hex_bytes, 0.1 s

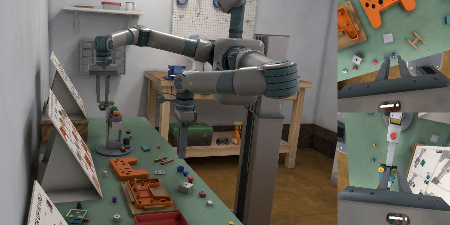R -292 334 1637, 0 100 0, -95 0 -32, 27. L 70 431 1227, 0 100 0, -13 0 99, 29. Base. Camera 503, 1 22 97, 100 -6 0

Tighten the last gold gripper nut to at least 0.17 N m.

7FF8048017FE7FF552C9A800800800800800800C65800800800
